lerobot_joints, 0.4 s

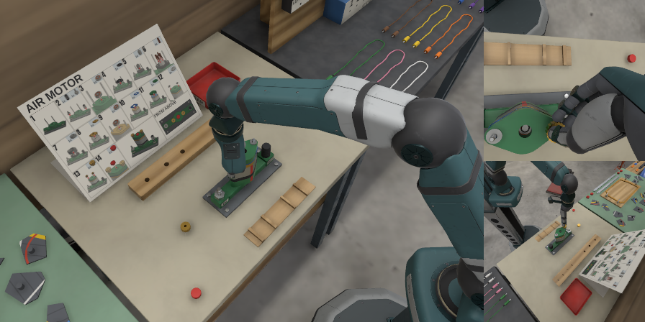R joints 33 33 81 66 -125, 511 -338 169, 2 -60 -80, -3 80 -60, 6, tips 16 40 123, 21 60 124, 4 62 125. Torso joints 630. Base. Camera 514 238 964, -2 -58 -82, -100 3 0
{"j1.pos": 33.2, "j2.pos": 33.3, "j3.pos": 81.1, "j4.pos": 65.6, "j5.pos": -125.0, "grip.pos": 7, "thumb_x.pos": 15.6, "thumb_y.pos": 39.6, "thumb_z.pos": 123.5, "index_x.pos": 21.4, "index_y.pos": 59.9, "index_z.pos": 124.2, "middle_x.pos": 3.8, "middle_y.pos": 62.2, "middle_z.pos": 125.1, "t1.pos": 629.7, "forward.pos": 0.0, "left.pos": 0.0, "turn_left.pos": 0.0}

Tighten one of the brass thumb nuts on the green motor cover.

{"j1.pos": 33.7, "j2.pos": 40.5, "j3.pos": 69.2, "j4.pos": 70.5, "j5.pos": -72.6, "grip.pos": 0, "thumb_x.pos": 15.6, "thumb_y.pos": 42.6, "thumb_z.pos": 122.5, "index_x.pos": 21.3, "index_y.pos": 58.3, "index_z.pos": 123.8, "middle_x.pos": 3.9, "middle_y.pos": 60.0, "middle_z.pos": 124.3, "t1.pos": 629.6, "forward.pos": 0.0, "left.pos": 0.0, "turn_left.pos": 0.0}
